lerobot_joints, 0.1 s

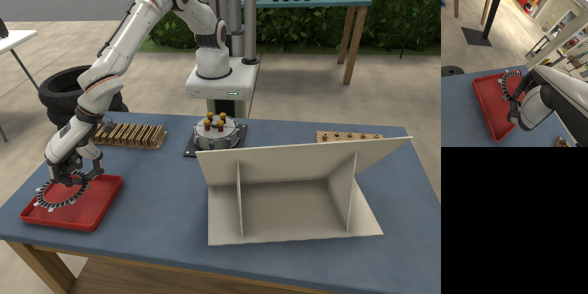R joints 9 46 65 -50 56 49, 821 -206 62, -2 1 -100, 58 -81 -2, 1, tips 24 50 155, 26 80 158, 9 64 89, -14 61 80, -31 59 72. Torso joints 475. Base. Camera 1305 315 636, -75 -19 -64, -19 98 -7
{"j1.pos": 9.4, "j2.pos": 45.8, "j3.pos": 64.7, "j4.pos": -49.6, "j5.pos": 56.3, "j6.pos": 48.6, "grip.pos": 1, "thumb_x.pos": 24.1, "thumb_y.pos": 50.2, "thumb_z.pos": 155.3, "index_x.pos": 25.6, "index_y.pos": 80.4, "index_z.pos": 157.6, "middle_x.pos": 9.2, "middle_y.pos": 64.2, "middle_z.pos": 89.2, "ring_x.pos": -14.2, "ring_y.pos": 61.1, "ring_z.pos": 79.5, "little_x.pos": -31.0, "little_y.pos": 59.3, "little_z.pos": 72.1, "t1.pos": 475.0, "forward.pos": 0.0, "left.pos": 0.0, "turn_left.pos": 0.0}

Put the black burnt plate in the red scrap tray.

{"j1.pos": 9.7, "j2.pos": 46.3, "j3.pos": 64.8, "j4.pos": -50.1, "j5.pos": 54.9, "j6.pos": 49.9, "grip.pos": 0, "thumb_x.pos": 25.4, "thumb_y.pos": 61.5, "thumb_z.pos": 150.5, "index_x.pos": 28.2, "index_y.pos": 67.7, "index_z.pos": 149.9, "middle_x.pos": 9.2, "middle_y.pos": 64.2, "middle_z.pos": 89.2, "ring_x.pos": -14.4, "ring_y.pos": 61.4, "ring_z.pos": 79.0, "little_x.pos": -31.2, "little_y.pos": 59.2, "little_z.pos": 73.1, "t1.pos": 475.0, "forward.pos": 0.0, "left.pos": -0.1, "turn_left.pos": 0.0}
